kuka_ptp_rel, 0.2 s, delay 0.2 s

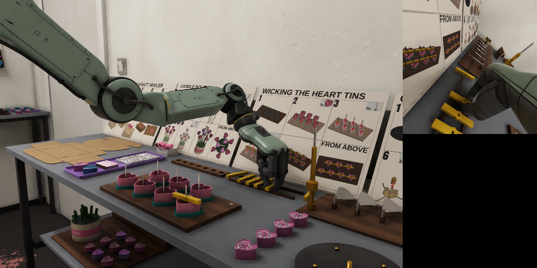R joints 8 42 51 -40 -89 82, 735 -225 24, 0 -7 -100, -2 -100 7, 0, tips 19 43 150, 21 71 151, 8 52 90, -13 48 80. Torso joints 670. Base. Camera -26 -736 329, 68 71 -19, 72 -70 0

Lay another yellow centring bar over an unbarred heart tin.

PTP_REL {A1 0.05, A2 -0.16, A3 1.68, A4 0.03, A5 -1.12, A6 -1.02}
SET_thumb({thumb_x -0.2, thumb_y 1.4, thumb_z 1.0})
SET_middle({middle_x 0.0, middle_y 0.9, middle_z -2.4})
SET_ring({ring_x 0.0, ring_y 0.1, ring_z -1.4})
